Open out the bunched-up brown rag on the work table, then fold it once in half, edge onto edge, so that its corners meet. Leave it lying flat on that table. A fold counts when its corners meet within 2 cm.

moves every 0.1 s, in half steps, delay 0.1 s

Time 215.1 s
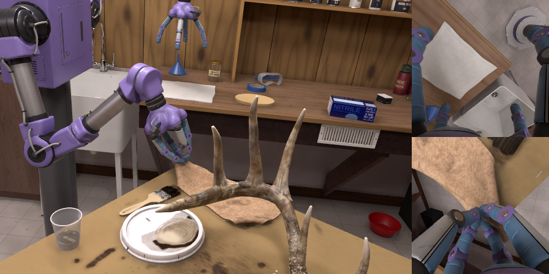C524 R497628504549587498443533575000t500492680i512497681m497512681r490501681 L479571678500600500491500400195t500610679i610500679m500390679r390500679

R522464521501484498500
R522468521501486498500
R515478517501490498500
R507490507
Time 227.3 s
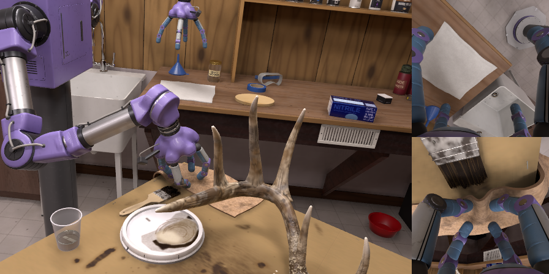C524 R501638487533591523512471595044t500470678i532502678m500534679r467500679 L479571678500600500491500400195t500610679i610500679m500390679r390500679

R497508498t500503501i496498501m500495500r505500500
R495508497t500503501i496498501m500495500r505500500
R495508497t500503501i496498500m500495500r505500500
R498508496t500503501i496498500m500495500r505500500
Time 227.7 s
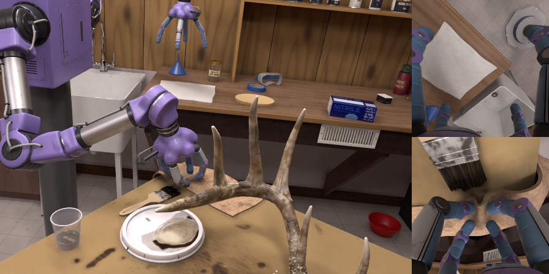C524 R500639486534591523512471595032t500477678i525502678m500528679r473500679 L479571678500600500491500400195t500610679i610500679m500390679r390500679

R498508496t500503501i496498501m500495500r505500500
R497508498t500503501i497498501m500495500r506500500
R497508498t500503501i497498501m500495500r506500500
R497508498t500503501i496498501m500495500r506500500
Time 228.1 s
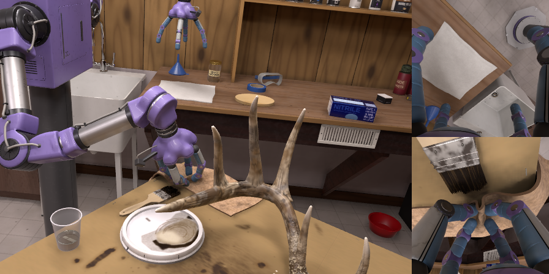C524 R500639486534591523512471595020t500483678i519502678m500523679r479500679 L479571678500600500491500400195t500610679i610500679m500390679r390500679

R495508497t500503501m500494500r506500500
R495508497t500503501i496498501m500494500r506500500
Rt500503500i495497500m500494499r506500499
R497510498t500504501i498497500m500493499r507500499
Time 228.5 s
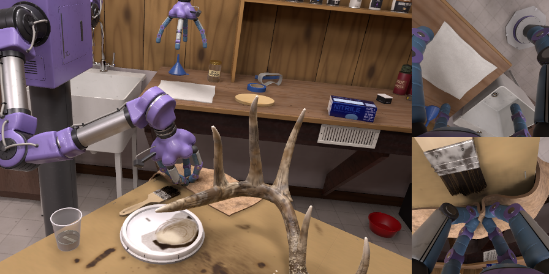C524 R499640485534591523512471595011t500487679i516504679m500518680r484500680 L479571678500600500491500400195t500610679i610500679m500390679r390500679

R495510497t500504500i500496499m500493499r508500498
R495512497t500501500m499493499r508501498
Rt500498500m499491498
Rt500509495i486494493m499483490r518501490
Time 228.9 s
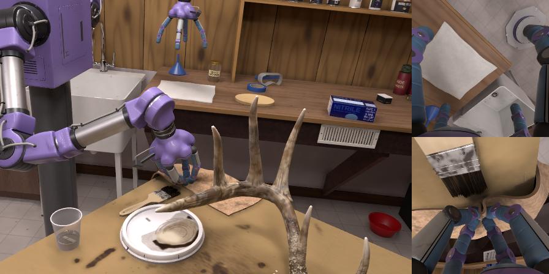C524 R499640485534591523512471595007t500489678i516506678m501516682r485499682 L479571678500600500491500400195t500610679i610500679m500390679r390500679

Rt500519489i473494484m499470479r531501479
Rt500527482i462494472m499459467r542501466
Rm498460468r541501467
R500504500i465493474
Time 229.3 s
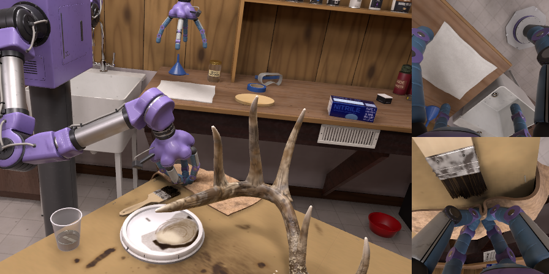C524 R498640485534591523512471595002t500492677i513508677m502514680r487499680 L479571678500600500491500400195t500610679i610500679m500390679r390500679

R497492498m498461469r540501468
R496478495
R495468492
R495470492
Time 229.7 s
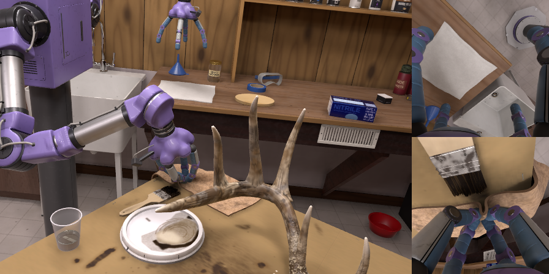C524 R498636484534591523513471595003t500492677i513508677m502514680r487499680 L479571678500600500491500400195t500610679i610500679m500390679r390500679

R498484496
hold
hold
hold
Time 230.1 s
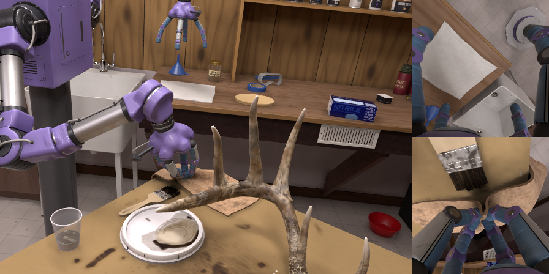C524 R497634483533591523512471595003t500492677i513508677m502514680r487499680 L480571678500600500491500400195t500610679i610500679m500390679r390500679

hold
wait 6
R497492491
R493484481
R493484474
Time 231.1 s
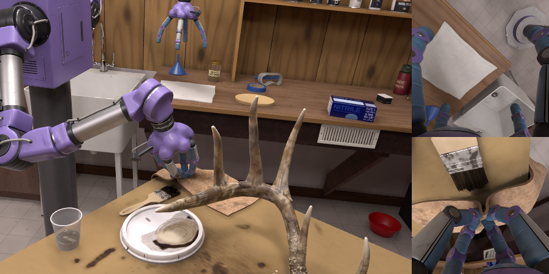C524 R497633481533591523513471595003t500492677i513508677m502514680r487499680 L479571678500600500491500400195t500610679i610500679m500390679r390500679

R493488474
R492494471
R491498470
R491500470
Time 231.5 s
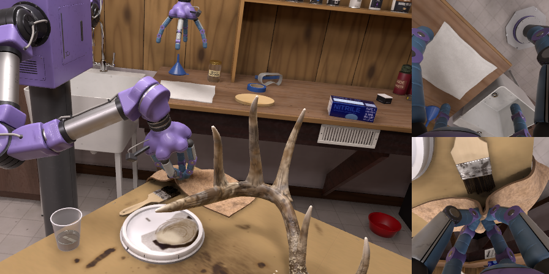C524 R495631476533591523512471595003t500492677i513508677m502514680r487499680 L479571678500600500491500400195t500610679i610500679m500390679r390500679

R491500470
R492500471
R493500474
R495500482
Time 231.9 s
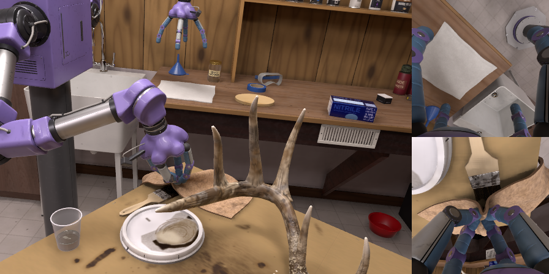C524 R493631470533591524512471595003t500492677i513508677m502514680r487499680 L479571678500600500491500400195t500610679i610500679m500390679r390500679

hold
hold
hold
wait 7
R509502515
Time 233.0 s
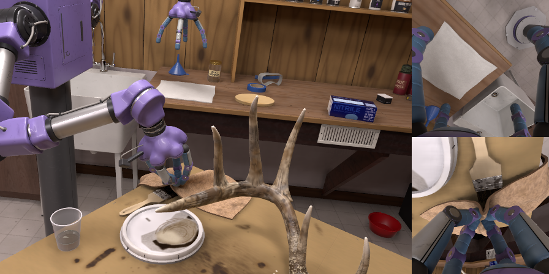C524 R493631469533591524512471595003t500492677i513508677m502514680r487499680 L479571678500600500491500400195t500610679i610500679m500390679r390500679

R517506532
R522508540
R520508539
R518512535
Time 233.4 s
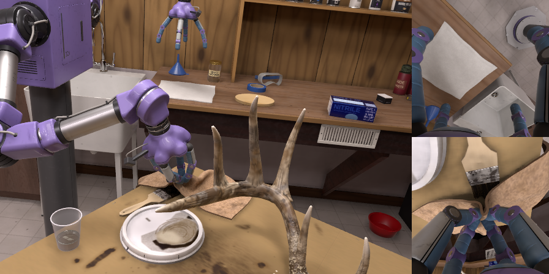C524 R496632475533591524512471595003t500492677i513508677m502514680r487499680 L479571678500600500491500400195t500610679i610500679m500390679r390500679

R515516531
R514520526
R509524523
R509524520
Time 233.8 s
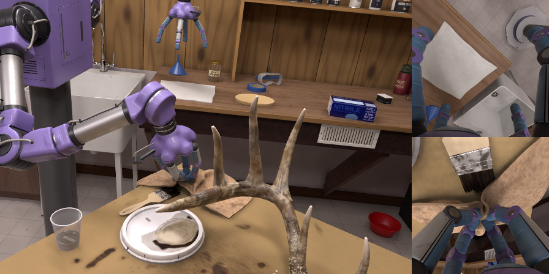C524 R500636481533591524512471595003t500492677i513508677m502514680r487499680 L479571678500600500491500400195t500610679i610500679m500390679r390500679

R506522516
R505514510
hold
hold
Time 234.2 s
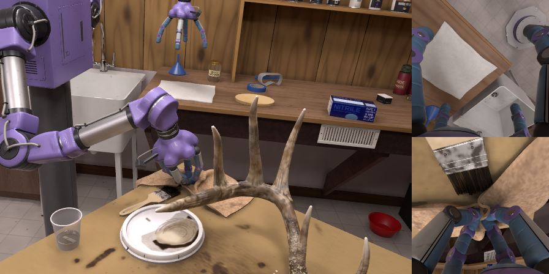C524 R501639484533591524512471595003t500492677i513508677m502514680r487499680 L479571678500600500491500400195t500610679i610500679m500390679r390500679

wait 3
Rt500522485i467493476m498463472r538501471
Rt500500495i489493489m498486486r513501488
R500500500t500469503i525493501m498523499r476501499
Rt500450503i543496503m499541501r451501501
Rt500453502i544494503m498549501r452503500
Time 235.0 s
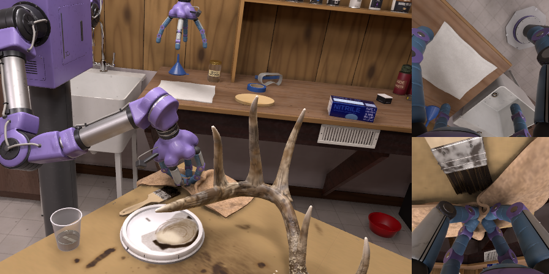C524 R501639484534591524512471595036t500472677i527502676m500528678r472499678 L479571678500600500491500400195t500610679i610500679m500390679r390500679

Rt500461500i545496501r466501500
Rt500468499i537495500m500516499r488500499
Rt500473500i533495500m500503500r497500500
Rt500476501i531497501
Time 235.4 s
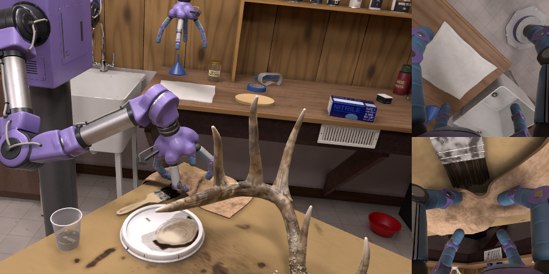C524 R501637485534591523512471595101t500441674i554499674m500562679r439500679 L479571678500600500491500400195t500610679i610500679m500390679r390500679

Rt500489503i513500504m500497500r504500499
Rt500504503i494502503m500488498r513500497
R498516496t500514501i481503500m500477495r524500494
Rt500517499i476502496m500473492r527500492
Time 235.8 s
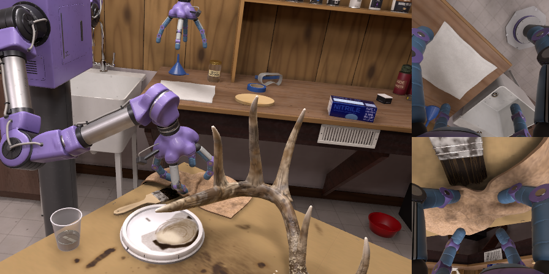C524 R501638484533592522513472595085t500446675i549500675m500551677r451500676 L479571678500600500490500400195t500610679i610500679m500390679r390500679

R500512500t500512499i483500498m500483496r517500496
Rt500505501i494500501m500496500r505500501
Rt500500503i502500504m500504504r497500504
Rt500498503i505500504m500506504r494500504
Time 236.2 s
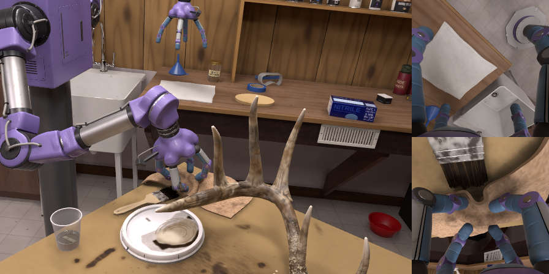C524 R501638484533591523513472595058t500459675i534500674m500537674r465500674 L479571678500600500491500400195t500610679i610500679m500390679r390500679

Rt500497503m500505503r495500503
Ri504500503
Ri505500503m500503502r497500502
Rt500497502m500502501
R502506501
R500490500
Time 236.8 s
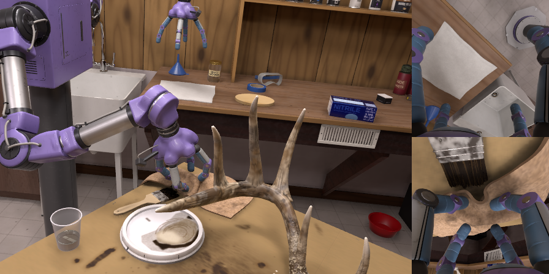C524 R501638484533591523513472595064t500459677i536500676m500542678r459500678 L479571678500600500491500400195t500610679i610500679m500390679r390500679

R498470499
R498448496501502498500t500498501
R500436496501504498500t500491501i514500501m500510501r488500501
R513448492499514497500t500484501i520500501m500517501r481500501
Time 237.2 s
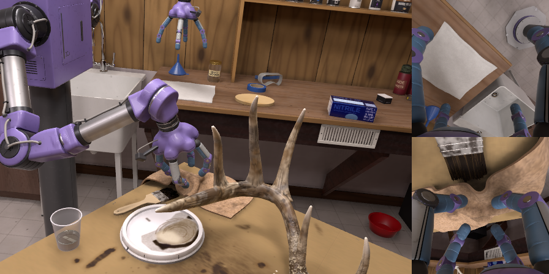C524 R500630483534591523513471595067t500456678i540500678m500543678r459500678 L479571678500600500491500400195t500610679i610500679m500390679r390500679

R525468490500526496500
R535482490502532494500
R538492489500534493500
R539496487498534492500
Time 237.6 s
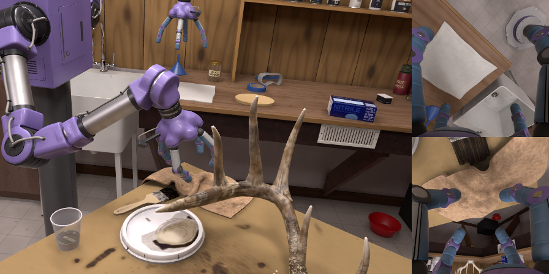C524 R506624481541590516530470590098t500441679i559500679m500559679r441500679 L479571678500600500491500400195t500610679i610500679m500390679r390500679

R538496489498534492500
R538496489498534492500
R539496487498534492500
R539496487498536492500
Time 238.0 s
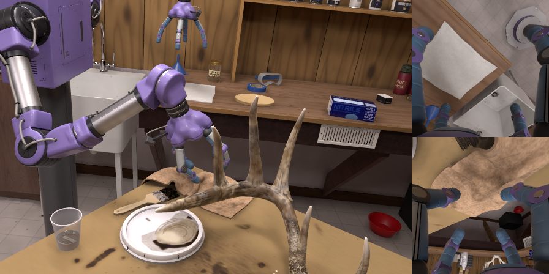C524 R515623478548588505550468581099t500440679i560500679m500559679r440500679 L479571678500600500491500400195t500610679i610500679m500390679r390500679

R538496489498536492500
R540496490498534492500
R541496488498534492500
R539496487499536490500
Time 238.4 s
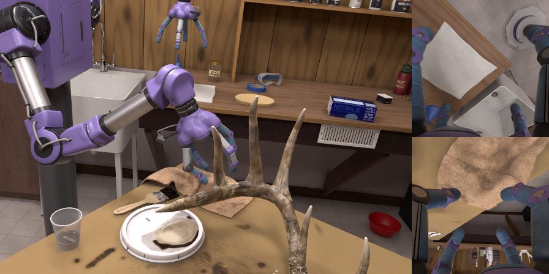C524 R524622475552585492567465565099t500440679i560500679m500559679r440500679 L479571678500600500491500400195t500610679i610500679m500390679r390500679

R538496489498536492500
R540496490498536492500
R541496488498534492500
R539498487498534492500
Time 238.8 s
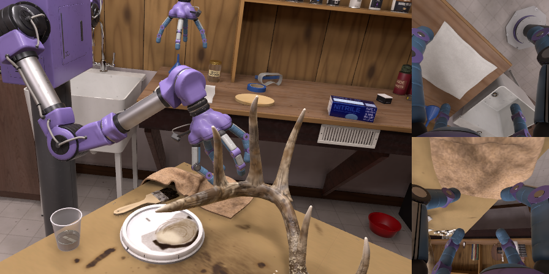C524 R532621472553582478580461546099t500440679i560500679m500559679r440500679 L480571678500600500491500400195t500610679i610500679m500390679r390500679

R537496491498532492500
R530496493499526494500
R523498494499520494500
R513498494498512496500
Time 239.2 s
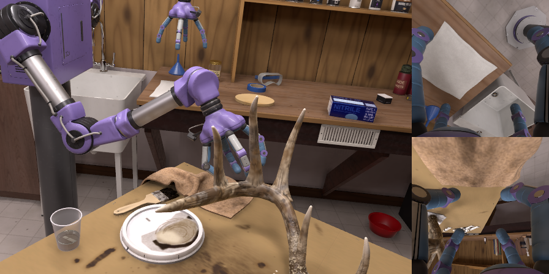C524 R539620470551580467586457529099t500440679i560500679m500559679r440500679 L479571678500600500491500400195t500610679i610500679m500390679r390500679

hold
hold
hold
R505522496
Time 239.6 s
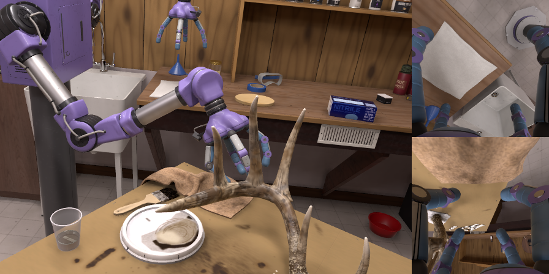C524 R540620469550579465586457526099t500440679i560500679m500559679r440500679 L479571678500600500491500400195t500610679i610500679m500390679r390500679

R512544493
R511556490
R509552494
R506544494
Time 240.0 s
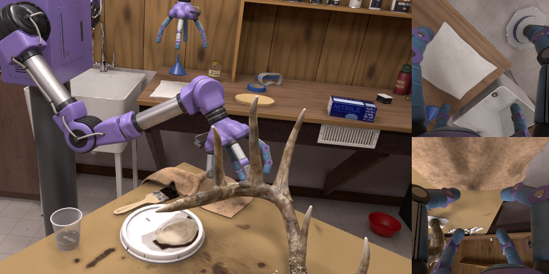C524 R542629467550579465586457526099t500440679i560500679m500559679r440500679 L480571678500600500491500400195t500610679i610500679m500390679r390500679

R507534497
R513520494
R522512488
R531510482
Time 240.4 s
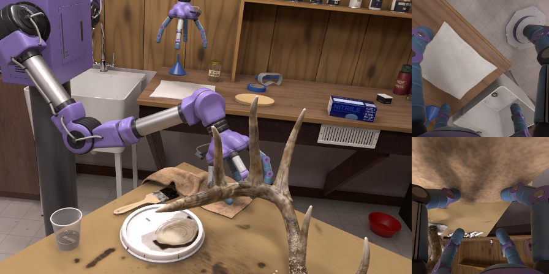C524 R545634466550579464586457526098t500441679i559501679m500559679r440500679 L479571678500600500491500400195t500610679i610500679m500390679r390500679

R535508480i501499500
R536508478t500497501
R536508478i502499501
R537508479t500496501i503499501
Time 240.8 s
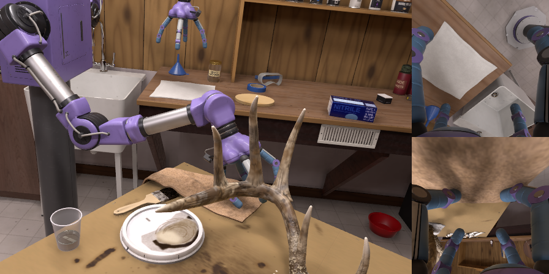C524 R552634462550579465587457526097t500442679i558500678m500559679r440500679 L479571678500600500491500400195t500610679i610500679m500390679r390500679

R537508479
R536508478t500496501
R537508476i503499501
R537510476t500496501
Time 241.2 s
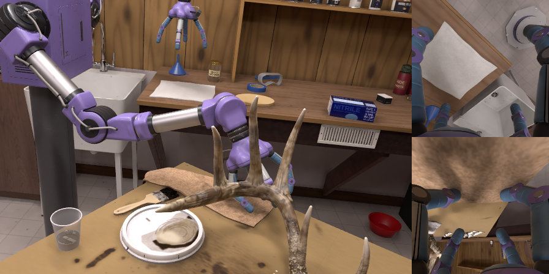C524 R559634458550579465587457526098t500441679i559500679m500559679r440500679 L479571678500600500491500400195t500610679i610500679m500390679r390500679

R536510478i503499501
R535510480
R531510482i503499501
R519510489t500496500
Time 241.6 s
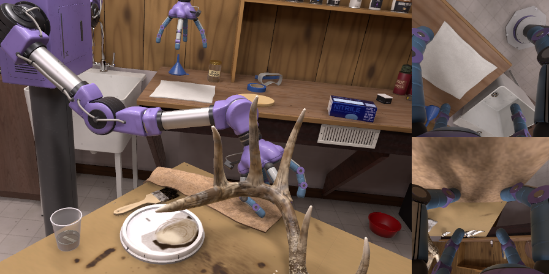C524 R567634454550579465587457526099t500440679i559500679m500559679r440500679 L479571678500600500491500400195t500610679i610500679m500390679r390500679

R507510493i503499500
hold
Ri503499500
Rt500497501
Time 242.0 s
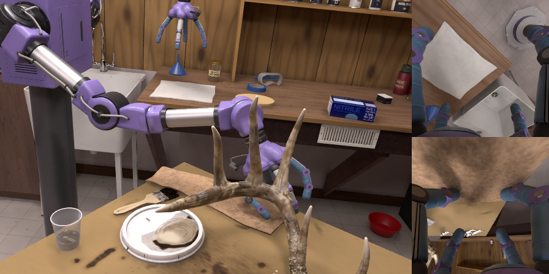C524 R569634453550579465586457526100t500440678i560500679m500559679r440500679 L479571678500600500491500400195t500610679i610500679m500390679r390500679

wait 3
R503510495498500496500t500498501
R508510491495500492500
R510510488495500490500
R511508486493500488500i502499501
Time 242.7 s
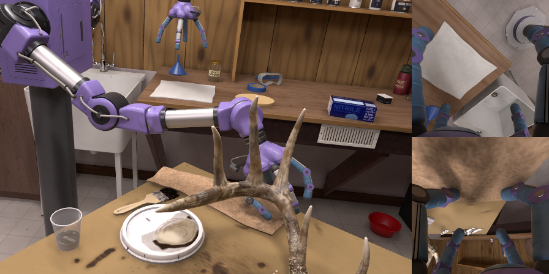C524 R570634452552577463585455527099t500440679i560500679m500559679r440500679 L479571678500600500491500400195t500610679i610500679m500390679r390500679

R511508486493500488500
R510508488493500488500
R510508488492500490500
R510510488494500491500
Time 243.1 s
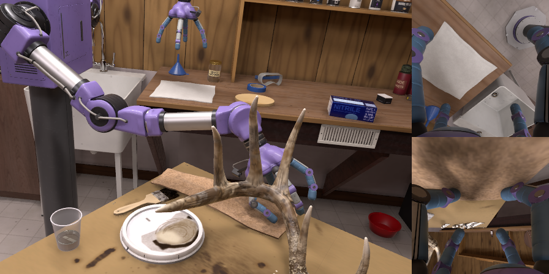C524 R572633449557571460582450529099t500441679i560500679m500559679r440500679 L479571678500600500491500400195t500610679i610500679m500390679r390500679

hold
R500510496498500496500
Rt500496501
Ri501499500
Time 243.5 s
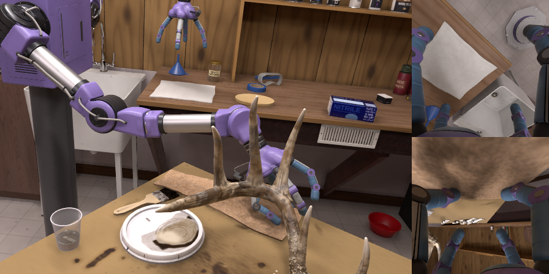C524 R573633448560569458580448530099t500441679i560500679m500559679r440500679 L479571678500600500491500400195t500610679i610500679m500390679r390500679

R499506497t500504501i495499500m500494500r506500500
R494490501t500512500i488500500m500488500r512500500
R490468505t500512500i488500500m500488500r512500500
R482444512500498500500t500507500i489500500m500494500r506500500
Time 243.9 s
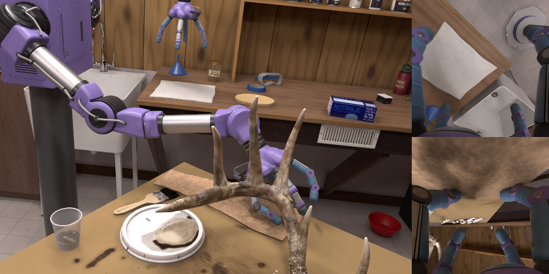C524 R573632449560569458580449530085t500448679i554500679m500552679r447500679 L480571677500600500491500400195t500610679i610500679m500390679r390500679

R473440520501494503500t500505500i494500500m500495500r506500500
R453458532505484508500t500506498i493500498m500493498r508500498
R437480542507474512500t500515495i481500493m500479493r521500493
R428494549507470514500t500501500i499500500m500499500r501500500
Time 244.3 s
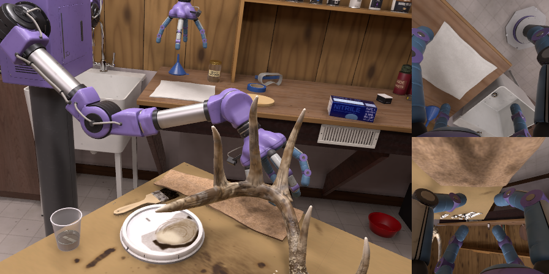C524 R565621454561571464579450536068t500456678i544500678m500544678r456500678 L480571678500600500491500400195t500610679i610500679m500390679r390500679

R425500549506468516500
R426500548506466516500
R428500542506466516500t500497501
R432502535504466517500
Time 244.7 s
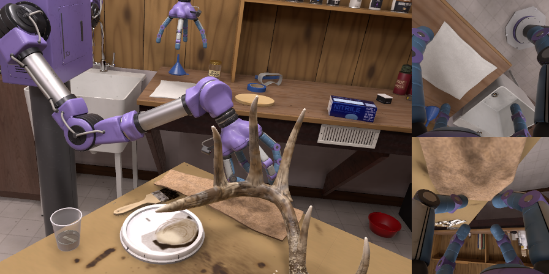C524 R549621465560578481574456552068t500456679i543500679m500544679r456500679 L479571678500600500491500400195t500610679i610500679m500390679r390500679

R435502527502466516500
R436500521501466513500i501500500
R437500516501464513500
R439502513500464512500
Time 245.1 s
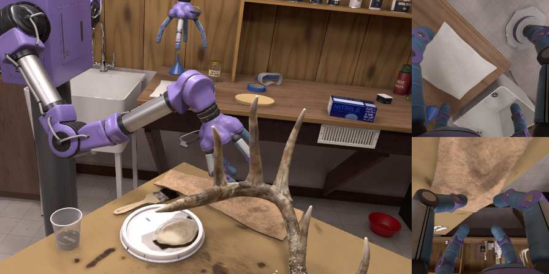C524 R535621471555583495563463568069t500456679i544500679m500545679r456500679 L479571678500600500491500400195t500610679i610500679m500390679r390500679

R442502512500464512500
R439502513500464512500
R439500513500464512500
R440500511500466512500
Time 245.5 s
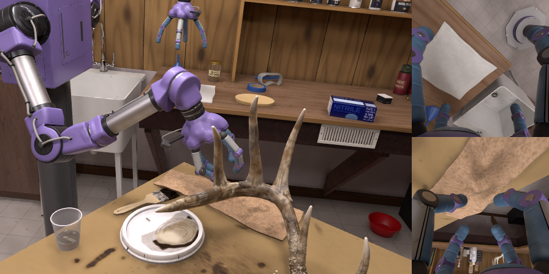C524 R522622475549587507546468583069t500456679i545500679m500545679r455500679 L480571678500600500491500400195t500610679i610500679m500390679r390500679

R442500512500466512500
R441500514500464512500
R441500514500464512500
R442500512501466510500
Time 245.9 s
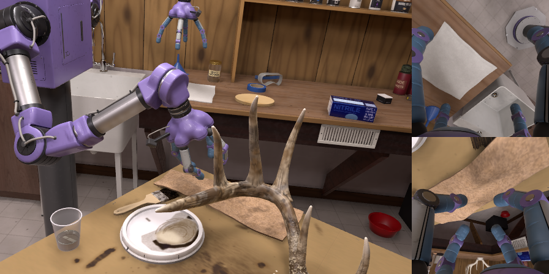C524 R509622478540590517526472592069t500456679i545500679m500545679r455500679 L479571678500600500491500400195t500610679i610500679m500390679r390500679

R446500510499468509500
R456500509499474509500
R470500507500480507500
R483502504
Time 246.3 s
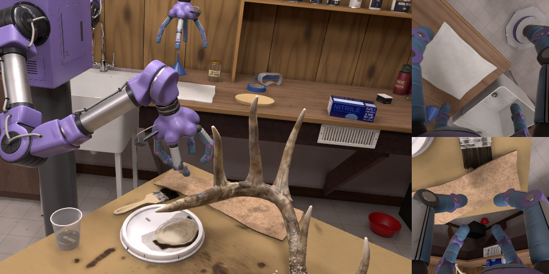C524 R498622481531592523508474596069t500456679i545500679m500545679r455500679 L479571678500600500491500400195t500610679i610500679m500390679r390500679

R494502501501496503500
R500500500
hold
hold
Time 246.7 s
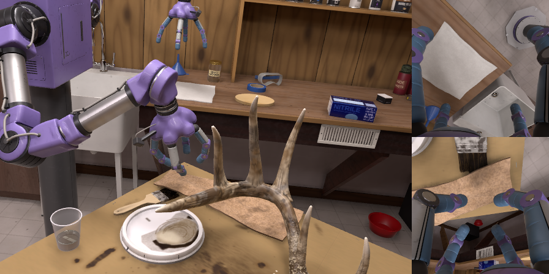C524 R497622481529593524505474596069t500456679i545500679m500545679r455500679 L480571678500600500491500400195t500610679i610500679m500390679r390500679

hold
R506510506500494500500
R511520512500486500500
R517526518500480500500
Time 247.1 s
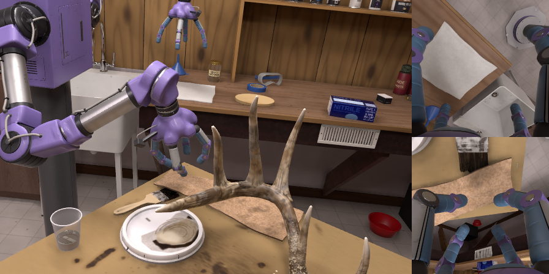C524 R498624482528593526500473596069t500456679i545500679m500545679r455500679 L479571678500600500491500400195t500610679i610500679m500390679r390500679

R519526519500478500500
R519528519500476500500
R517530518500478500500
R515532517500480500500
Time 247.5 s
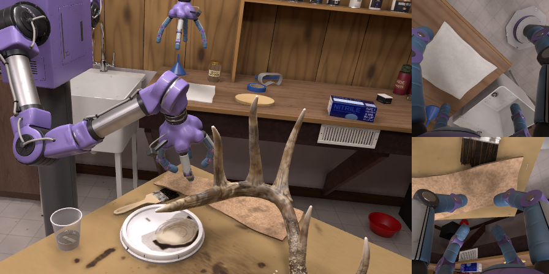C524 R502630487522593530484473595069t500456679i545500679m500545679r455500679 L479571678500600500491500400195t500610679i610500679m500390679r390500679

R513532513498484499500
R507530507498492499500
R502526504
R505518508500506500500
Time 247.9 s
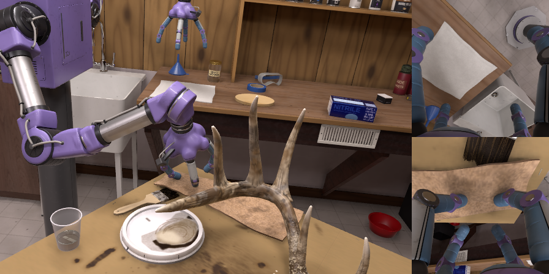C524 R504636488520593531477474594069t500456679i545500678m500545679r455500679 L479571678500600500491500400195t500610679i610500679m500390679r390500679

R511510516500510500500t500499500
R515508524500514500500i501500501
R516508527501514498500
R516506527503514499500t500498501
